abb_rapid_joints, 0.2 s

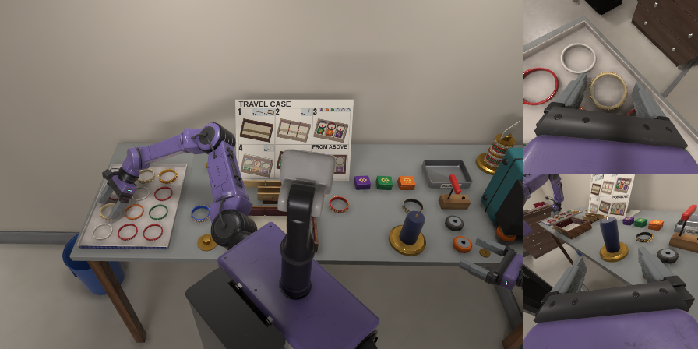R joints 90 49 74 67 151 90 -129, 583 -179 877, -8 97 -21, 100 8 0, 94. L joints 121 53 -83 82 22 -50 -80, -114 756 791, -73 3 -69, 4 100 0, 82. Torso joints 591. Base. Camera -271 -295 1858, 44 55 -71, 76 -65 -2
T_ROB_R: MoveAbsJ [90.5,49.3,73.9,66.9,151.1,90.1,-128.6], vmax, fine, tool0;
T_ROB_R: g_MoveTo 94.0;
T_ROB_L: MoveAbsJ [121.1,53.2,-82.6,82.2,22.1,-49.7,-80.3], vmax, fine, tool0;
T_ROB_L: g_MoveTo 82.0;
Set_torso [591.5];
Set_base [0.0,0.0,0.0];

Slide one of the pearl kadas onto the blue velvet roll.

T_ROB_R: MoveAbsJ [90.4,49.3,73.9,66.8,151.1,90.2,-128.6], vmax, fine, tool0;
T_ROB_L: MoveAbsJ [119.8,53.6,-81.3,82.0,21.6,-49.0,-79.3], vmax, fine, tool0;
Set_base [0.1,0.0,0.0];
